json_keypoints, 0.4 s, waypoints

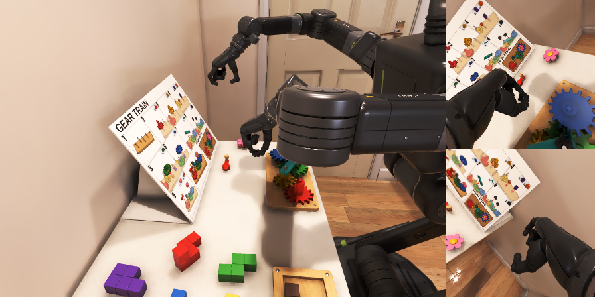R 557 -340 942, 0 1 -100, 94 33 0, 29, tips 16 17 107, 16 77 108, 6 44 74, -10 40 66, -21 39 60. L 440 -44 832, 0 0 -100, -90 44 0, 10, tips 15 -28 124, 15 -62 126, 7 -44 68, -10 -40 60, -21 -40 54. Base. Camera 460 637 1235, 10 -86 -50, -99 -9 -4
{"right": {"points": [557.3, -340.6, 1062.4, 534.3, -347.9, 942.4, 580.3, -331.9, 942.5], "thumb": [16.3, 16.8, 106.6], "index": [15.9, 77.4, 107.6], "middle": [6.1, 43.6, 73.9], "ring": [-9.7, 40.0, 65.6], "little": [-21.3, 38.7, 59.6]}, "left": {"points": [439.6, -44.1, 951.6, 426.2, -37.7, 831.6, 452.8, -50.8, 831.6], "thumb": [15.0, -28.2, 124.4], "index": [15.2, -61.9, 125.6], "middle": [6.8, -43.8, 67.8], "ring": [-9.6, -40.3, 59.6], "little": [-21.1, -40.1, 54.2]}, "base": [0.0, 0.0, 0.000]}

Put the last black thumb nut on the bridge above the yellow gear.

{"right": {"points": [557.7, -340.1, 1063.0, 534.8, -347.5, 942.9, 580.8, -331.5, 943.0], "thumb": [16.3, 16.7, 106.4], "index": [15.5, 78.5, 107.7], "middle": [6.1, 43.7, 74.0], "ring": [-9.8, 40.1, 64.0], "little": [-21.2, 39.1, 59.1]}, "left": {"points": [376.9, 8.1, 968.1, 366.8, 10.6, 848.1, 386.4, 6.6, 848.0], "thumb": [16.9, -47.8, 118.4], "index": [18.3, -41.9, 118.4], "middle": [6.8, -43.8, 64.4], "ring": [-9.6, -40.3, 58.4], "little": [-21.3, -41.6, 51.4]}, "base": [-0.1, 0.2, 0.000]}
